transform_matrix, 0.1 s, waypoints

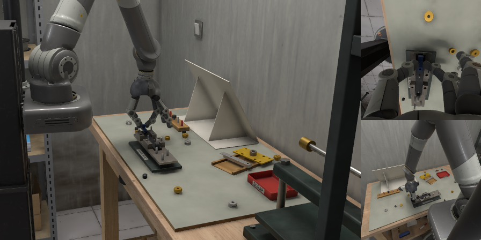R 382 234 103, -4 0 -100, 99 13 -4, 8, tips 0 -17 175, 30 95 176, 0 14 177, -30 95 176. Base. Camera 55 -1498 707, 25 91 -32, 97 -25 3
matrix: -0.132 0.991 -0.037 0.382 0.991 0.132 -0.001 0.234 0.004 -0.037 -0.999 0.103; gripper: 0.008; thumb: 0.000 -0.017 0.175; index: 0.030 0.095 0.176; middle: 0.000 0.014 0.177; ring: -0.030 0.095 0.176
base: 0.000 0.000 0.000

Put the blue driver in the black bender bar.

matrix: -0.133 0.991 -0.025 0.381 0.991 0.133 -0.003 0.234 0.001 -0.025 -1.000 0.102; gripper: 0.000; thumb: 0.000 -0.009 0.172; middle: 0.000 0.001 0.172; ring: -0.030 0.096 0.175
